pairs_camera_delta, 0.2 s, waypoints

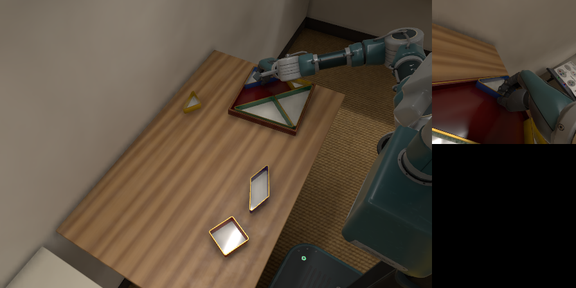R 182 -244 1255, -4 43 90, -31 -86 40, 0, tips 18 40 125, 27 52 125, 5 53 125, -10 43 56, -22 42 51. Camera 908, -3 -59 -81

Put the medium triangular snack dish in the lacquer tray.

position x=+0 y=+0 z=+0 rotation rx=+0.0 ry=-0.1 rz=+0.0 thumb thumb_x=+0 thumb_y=+0 thumb_z=-1 index index_x=+0 index_y=+2 index_z=+0 middle middle_x=+3 middle_y=+1 middle_z=+0 ring ring_x=+0 ring_y=-1 ring_z=+0 little little_x=+0 little_y=+0 little_z=+0
